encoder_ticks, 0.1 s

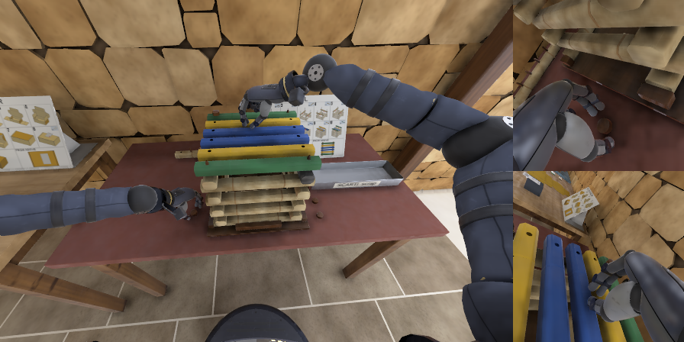R joints 98 32 -84 86 112 -45 -19, 596 13 306, 13 32 -94, 35 87 35, 6, tips 15 37 124, 24 58 125, 6 57 126, -10 40 66, -21 39 59. L joints 92 64 -122 118 43 -35 54, 480 230 11, 0 -1 -100, -90 44 0, 42, tips 15 -18 124, 24 -77 125, 6 -75 125, -10 -40 64, -21 -39 59. Torso joints 605. Base. Head -1 45. Camera 130 -1 568, 71 -1 -71, -2 -100 0
3162,2415,1087,3027,3326,1541,1829,6,15,37,124,24,58,125,6,57,126,-10,40,66,-21,39,59,3093,2773,664,3395,2532,1646,2666,42,15,-18,124,24,-77,125,6,-75,125,-10,-40,64,-21,-39,59,605,0,0,2048,2038,2561

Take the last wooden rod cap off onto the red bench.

3154,2415,1082,3029,3324,1543,1825,20,16,22,127,23,58,126,6,57,126,-10,40,66,-21,40,59,3176,2788,648,3426,2620,1618,2617,40,14,-18,124,24,-76,125,7,-75,125,-10,-40,66,-21,-39,59,606,0,0,2048,2037,2561
